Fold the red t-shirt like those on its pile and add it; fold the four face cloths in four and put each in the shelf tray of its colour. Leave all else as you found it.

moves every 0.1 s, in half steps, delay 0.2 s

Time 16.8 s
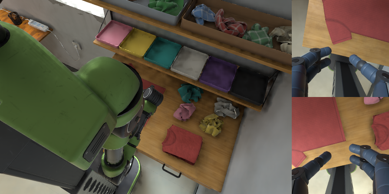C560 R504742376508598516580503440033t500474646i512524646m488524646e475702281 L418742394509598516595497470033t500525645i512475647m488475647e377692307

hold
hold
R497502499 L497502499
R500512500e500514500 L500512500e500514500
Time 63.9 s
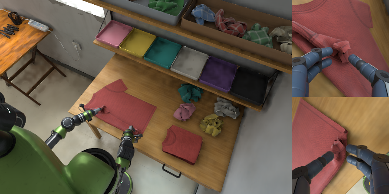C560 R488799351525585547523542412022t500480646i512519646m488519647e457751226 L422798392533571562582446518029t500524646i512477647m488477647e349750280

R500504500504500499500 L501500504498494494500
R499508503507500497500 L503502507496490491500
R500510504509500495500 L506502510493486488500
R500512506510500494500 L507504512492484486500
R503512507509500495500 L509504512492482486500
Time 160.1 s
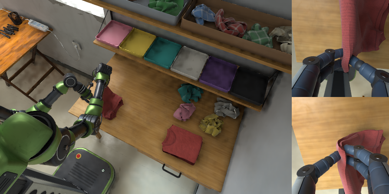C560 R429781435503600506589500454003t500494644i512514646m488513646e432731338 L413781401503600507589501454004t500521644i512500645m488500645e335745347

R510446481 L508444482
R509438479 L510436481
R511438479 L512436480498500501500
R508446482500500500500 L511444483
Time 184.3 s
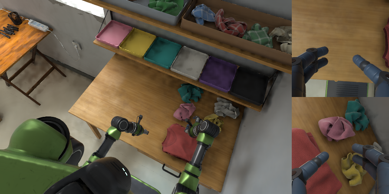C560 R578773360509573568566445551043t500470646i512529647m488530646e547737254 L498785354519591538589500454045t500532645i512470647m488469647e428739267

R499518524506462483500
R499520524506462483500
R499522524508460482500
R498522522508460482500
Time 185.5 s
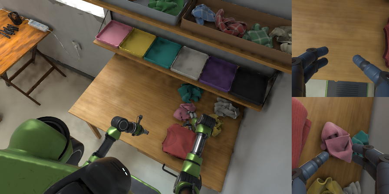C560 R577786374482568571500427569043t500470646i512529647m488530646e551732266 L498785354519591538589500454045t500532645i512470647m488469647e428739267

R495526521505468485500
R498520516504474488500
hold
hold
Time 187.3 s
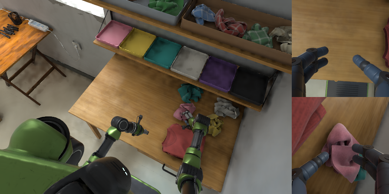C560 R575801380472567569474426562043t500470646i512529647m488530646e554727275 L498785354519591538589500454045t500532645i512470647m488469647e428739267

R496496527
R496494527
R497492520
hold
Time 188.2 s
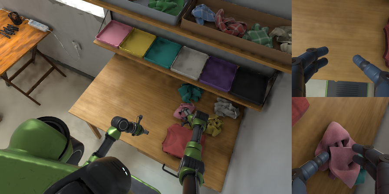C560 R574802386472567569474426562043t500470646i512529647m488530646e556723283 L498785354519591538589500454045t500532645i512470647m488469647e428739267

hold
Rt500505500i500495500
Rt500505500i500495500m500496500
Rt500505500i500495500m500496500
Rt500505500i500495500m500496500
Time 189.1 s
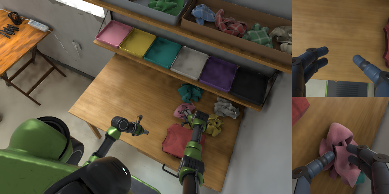C560 R574802386472567569474426562021t500481646i512518647m488520646e556723283 L498785354519591538589500454045t500532645i512470647m488469647e428739267

Rt500505500i500495500m500496500
Rt500505500i500495500m500496500
Rt500505500i500495500m500496500
Rt500505500i500495500m500496500
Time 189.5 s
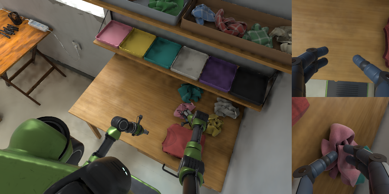C560 R574802386472567569474426562010t500487646i512513647m488516646e556723283 L498785354519591538589500454045t500532645i512470647m488469647e428739267

Rt500505500i500495500m500496500
Rt500506500i500494500m500495500
Rt500506499i500493499m500495500
Rt500502499i500492499m500495500
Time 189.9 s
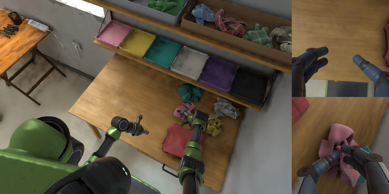C560 R574802386472567569474426562002t500491646i512509648m488512647e556723283 L498785354519591538589500454045t500532645i512470647m488469647e428739267

Ri500496498m500494499
Rm500493499
Rm500493499
Rm500493499
Rt500506497i500494498m500496498
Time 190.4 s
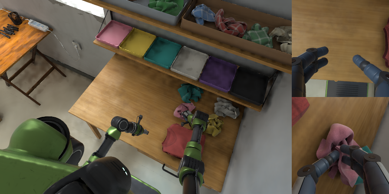C560 R574802386472567569474426562001t500490647i512508648m488508648e556723283 L498785354519591538589500454045t500532645i512470647m488469647e428739267

Rt500514494i500488495m500491495
Rt500521489i500483492m500486492
Rt500523488i500482491m500484492
Rm500484492
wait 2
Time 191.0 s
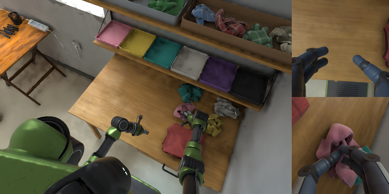C560 R574802386472567569474426562000t500493645i512505647m488506647e556723283 L498785354519591538589500454045t500532645i512470647m488469647e428739267

R499484498501502502500 L498496501504500499500
R497468497500504504500 L497492503507500497500
R496444495499506509500 L494488507510500494500
R493428494500508511500 L492484507512500493500
R491418493501510513500 L492482507516500492500
R489416494501510513500 L493482509516500492500
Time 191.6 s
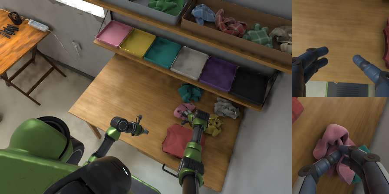C560 R574797386472567569477425562000t500493645i512505647m488506647e555724281 L498784355521589540589500454045t500532645i512470647m488469647e428738265

R487416494500512517500 L495482508518500491500
R485420495502516521500 L495480508518502491500
R486424497500520523500 L495480508518504491500
R485430495501522525500 L495478510517508489500
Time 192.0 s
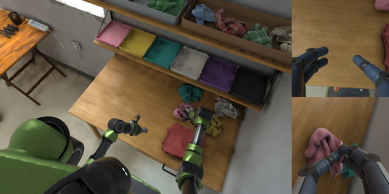C560 R573784385471564571487424564000t500494645i512505647m488506647e554726277 L497781357525584548589500454045t500532645i512470647m488469647e427737262

R485432495502522527500t500519490 L495482510515510490500
R486440497504522526500 L495484508513512491500
R490458497503516518500 L498488505
R495478498
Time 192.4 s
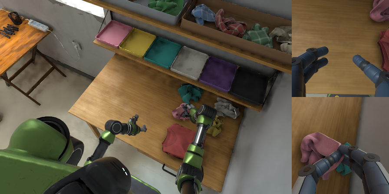C560 R570771385472560575506423564000t500494645i512505647m488506647e554728275 L496777359532577555587499451045t500532645i512470647m488469647e426737259

hold
hold
hold
hold
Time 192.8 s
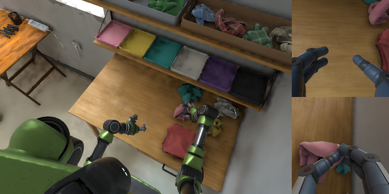C560 R569766385473557577516423562000t500494645i512505647m488506647e553729273 L496776360536574557585499448045t500532645i512470647m488469647e427737258

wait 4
R493482498502508510500 L496494501505504496500
R486464497503516518500 L495488504508508493500
R483450496503522525500 L494484507512512491500
R481446495504524526500 L497482508513512491500
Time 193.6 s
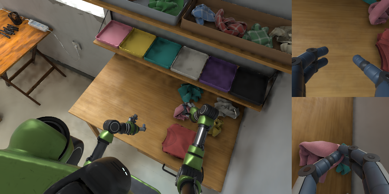C560 R569765385472557578518424562000t500494645i512505647m488506647e553729273 L496776360536574557585499447045t500532645i512470647m488469647e427737258

R481446495504524526500 L497482508513512491500
R481446495502524527500 L497480510513512491500
R481446495502524527500 L497480510513512491500
R481446495503524529500 L497480510513512489500
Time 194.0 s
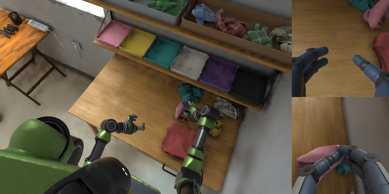C560 R566757385475551582537426557000t500494645i512505647m488506647e552730271 L496773361544568559581499441045t500532645i512470647m488469647e429736257

R480446493504524528500 L497482508513512489500
R480446493504524528500 L497482508513512491500
R478444493504522528500 L498482507513512491500
R478442493504520528500 L498482507513512491500
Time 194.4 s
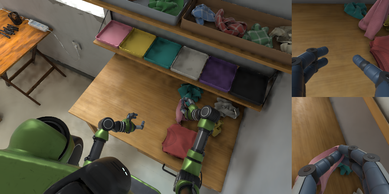C560 R563748384480547586556434549000t500494645i512504646m488506647e551732268 L496769363552560560576498436045t500532645i512470647m488469647e431737257

R477442492507520529500 L500484506513512489500
R477444490507520529500 L500484506513512489500
R477444490509518529500 L500482506512512487500
R476444488509518529500 L498482507512512487500
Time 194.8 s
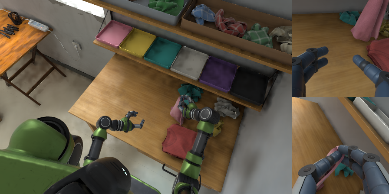C560 R560738383484542589572443540000t500494645i512504646m488505647e550733265 L495767365560552561572499430045t500532645i512470647m488469647e433737258

R476444488510518531500 L498482507510512487500
R475444486510518531500 L499484509510512487500
R475444486510518531500 L501484508510512487500
R473444487510518531500 L501484508512512487500
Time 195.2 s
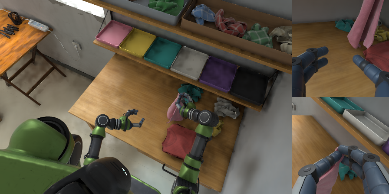C560 R556729382488535593585455528000t500494645i512504646m488505647e548735261 L496763366568543560566499425045t500532645i512470647m488469647e435738261

R473446487508520531500 L500484506509510486500
R473446485508520531500 L500484504509512486500
R472446483510518531500 L500484506510512487500
R472446483509518529500 L500484506512512487500
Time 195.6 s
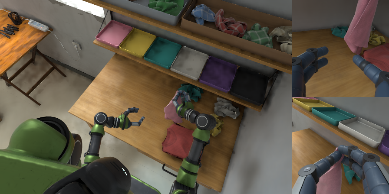C560 R552720380492529595594470516000t500494645i512504646m488505647e545736257 L496761368575534557561499421045t500532645i512470647m488469647e436739264

R472446483509518529500 L500484506512512487500
R472448483509518529500 L500486506510510487500
R475456484508516525500 L500486506508510488500
R480466486505512519500 L500490504505508492500
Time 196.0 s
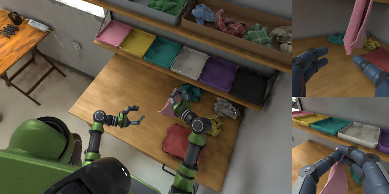C560 R547710377499524597599487505000t500494645i512504646m488505647e542738253 L496758369581524553555500417045t500532645i512470647m488469647e437739268

R487478490504508511500 L501492502504504494500
hold
hold
hold
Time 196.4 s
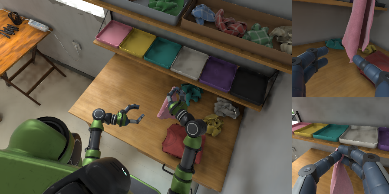C560 R544704375504521598600499496000t500494645i512504646m488505647e540738250 L496756370585518550551500414045t500532645i512470647m488469647e437740271

hold
hold
hold
hold
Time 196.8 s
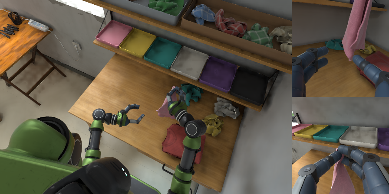C560 R544704375504520598600500496000t500494645i512504646m488505647e540738249 L497756370585517550551500414045t500532645i512470647m488469647e437740271

hold
hold
hold
hold
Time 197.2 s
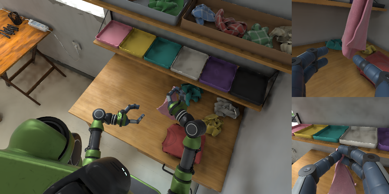C560 R544704375504520598600500496000t500494645i512504646m488505647e540738249 L497756370585517550551500414045t500532645i512470647m488469647e437740271

hold
hold
hold
hold
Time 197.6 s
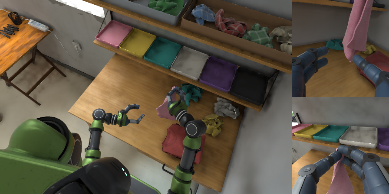C560 R544704375504520598600500496000t500494645i512504646m488505647e540738249 L497756370585517550551500414045t500532645i512470647m488469647e437740271

hold
hold
hold
hold
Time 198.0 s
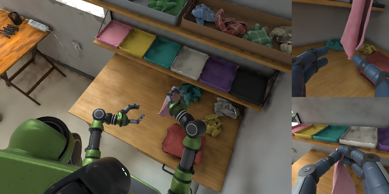C560 R544704375504520598600500496000t500494645i512504646m488505647e540738249 L497756370585517550551500414045t500532645i512470647m488469647e437740271

hold
hold
hold
hold
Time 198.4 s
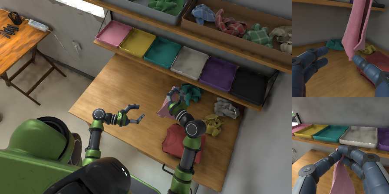C560 R544704375504520598600500496000t500494645i512504646m488505647e540738249 L497756370585517550551500414045t500532645i512470647m488469647e437740271

hold
hold
hold
hold
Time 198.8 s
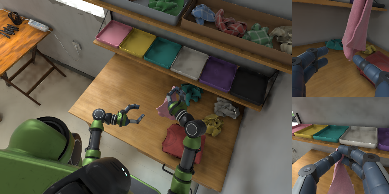C560 R544704375504520598600500496000t500494645i512504646m488505647e540738249 L497756370585517550551500414045t500532645i512470647m488469647e437740271

hold
hold
hold
hold
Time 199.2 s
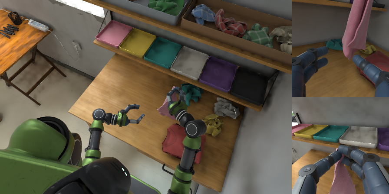C560 R544704375504520598600500496000t500494645i512504646m488505647e540738249 L497756370585517550551500414045t500532645i512470647m488469647e437740271

hold
hold
hold
hold
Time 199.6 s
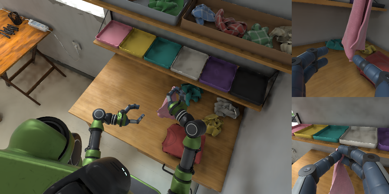C560 R544704375504520598600500496000t500494645i512504646m488505647e540738249 L497756370585517550551500414045t500532645i512470647m488469647e437740271

hold
hold
hold
hold
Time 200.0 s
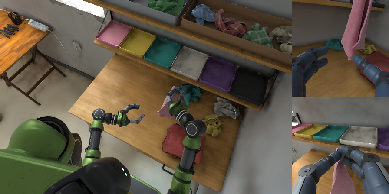C560 R544704375504520598600500496000t500494645i512504646m488505647e540738249 L497756370585517550551500414045t500532645i512470647m488469647e437740271

hold
hold
hold
hold
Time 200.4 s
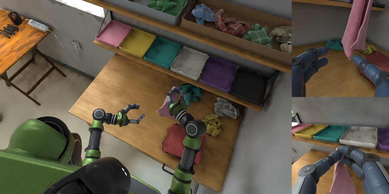C560 R544704375504520598600500496000t500494645i512504646m488505647e540738249 L497756370585517550551500414045t500532645i512470647m488469647e437740271

hold
hold
hold
L505500507500506500500
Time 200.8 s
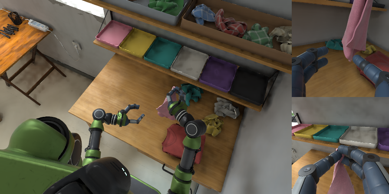C560 R544704375504520598600500496000t500494645i512504646m488505647e540738249 L497756370585517550551500414045t500532645i512470647m488469647e437740271

L513500516499512503500
L525502527499520503500
L536504533498526505500
L545506532498532505500
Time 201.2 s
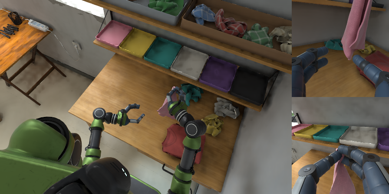C560 R544704375504520598600500496000t500494645i512504646m488505647e540738249 L497756371586517548549500413045t500532645i512470647m488469647e437740274

L548506529498532507500
L549506522498532507500
L551506515498532507500
R499498496501500502500 L555508504498530505500
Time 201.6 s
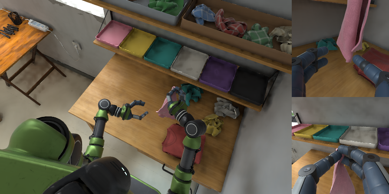C560 R544704375504520598600500496000t500494645i512504646m488505647e540738249 L504757377592520533534500406045t500532645i512470647m488469647e438740289

L559512497498526505500
L561512487498520505500
L560512479500516504500
L553510477501512502500
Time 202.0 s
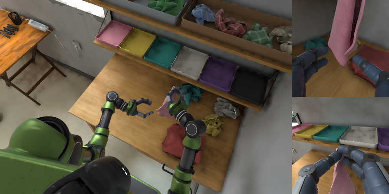C560 R543704375504520598600501496000t500494645i512504646m488505647e540739249 L514759378596524516517500401045t500532645i512470647m488469647e441738302

L541508480501508502500
L525504486
L510500492
L502498495500502500500
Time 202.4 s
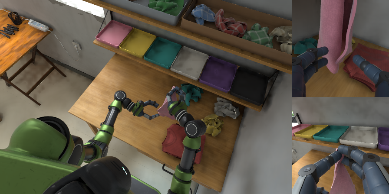C560 R543704375504520598600501496000t500494645i512504646m488505647e540739249 L523761375596525508508500400045t500532645i512470647m488469647e444737305

hold
L499498498
R501498497
hold
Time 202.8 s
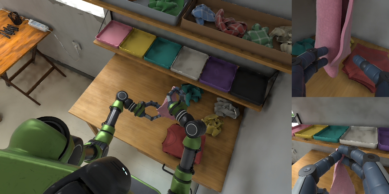C560 R543704375504520598600501496000t500494645i512504646m488505647e540739249 L525761374596526507507500400045t500532645i512470647m488469647e445737305

hold
hold
hold
hold
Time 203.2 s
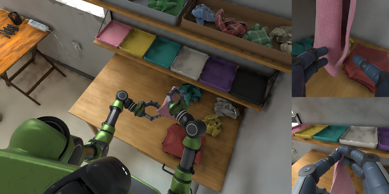C560 R544704375504520598600501496000t500494645i512504646m488505647e540739249 L525761374596526507507500400045t500532645i512470647m488469647e445737306

hold
hold
hold
hold
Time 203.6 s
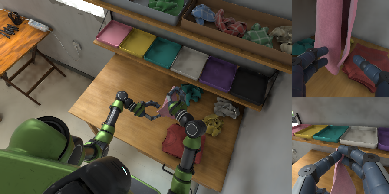C560 R544704375504520598600501496000t500494645i512504646m488505647e540739249 L525761374596526507507500400045t500532645i512470647m488469647e445737306

hold
hold
hold
hold
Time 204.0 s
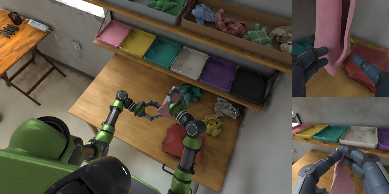C560 R544704375504520598600501496000t500494645i512504646m488505647e540739249 L525761374596526507507500400045t500532645i512470647m488469647e445737306

hold
hold
hold
hold
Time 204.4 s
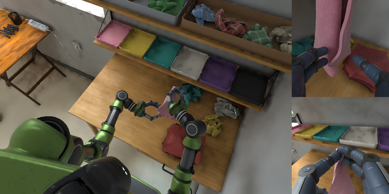C560 R544704375504520598600501496000t500494645i512504646m488505647e540739249 L525762374596526507507500400045t500532645i512470647m488469647e445737306

hold
hold
hold
hold
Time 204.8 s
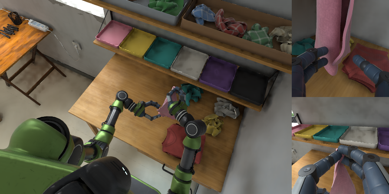C560 R544704375504520598600501496000t500494645i512504646m488505647e540739249 L525762374596526507507500400045t500532645i512470647m488469647e445737306

hold
hold
hold
hold
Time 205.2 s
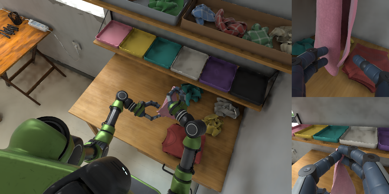C560 R544704375504520598600501496000t500494645i512504646m488505647e540739249 L525761374596526507507500400045t500532645i512470647m488469647e445737306

hold
hold
hold
hold
